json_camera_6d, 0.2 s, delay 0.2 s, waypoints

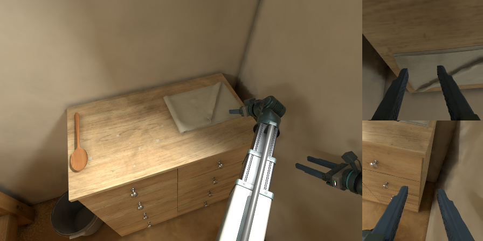R 442 151 748, -38 -14 91, 88 -37 31, 48. L 250 -47 935, -23 -3 97, -94 26 -21, 48. Camera 1624, 1 -61 -79
{"right": {"position": [0.442, 0.151, 0.748], "rotation": [-0.292, -0.919, -0.264, 0.879, -0.367, 0.306], "gripper": 0.048}, "left": {"position": [0.250, -0.047, 0.935], "rotation": [0.250, 0.965, 0.083, -0.941, 0.262, -0.212], "gripper": 0.048}}

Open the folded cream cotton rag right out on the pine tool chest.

{"right": {"position": [0.442, 0.151, 0.748], "rotation": [-0.291, -0.919, -0.266, 0.879, -0.367, 0.306], "gripper": 0.048}, "left": {"position": [0.257, -0.041, 0.954], "rotation": [0.274, 0.961, -0.039, -0.941, 0.260, -0.214], "gripper": 0.048}}
